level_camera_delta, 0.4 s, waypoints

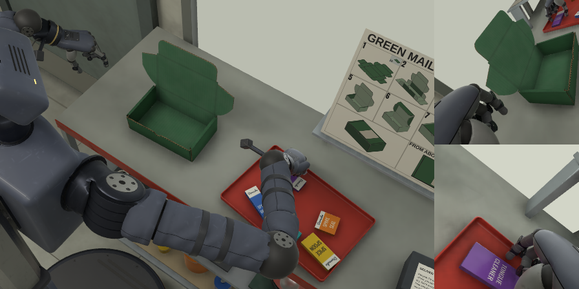R 202 1351 816, 0 100 0, 64 0 77, 40, tips 15 9 124, 15 85 125, 6 44 74, -10 40 66, -22 39 59. L -352 1200 1084, 16 99 3, -97 17 -15, 41, tips 15 -9 125, 15 -85 125, 6 -44 74, -10 -40 66, -21 -39 59. Base. Camera 1370, 0 83 56, 100 -1 0

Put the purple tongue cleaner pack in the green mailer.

R500500500500499500483t500512500i500488500m500499499r500500500l500500500 L500500501500500500501t500500500i500500500m500500500r500500499l500500500 B500500501
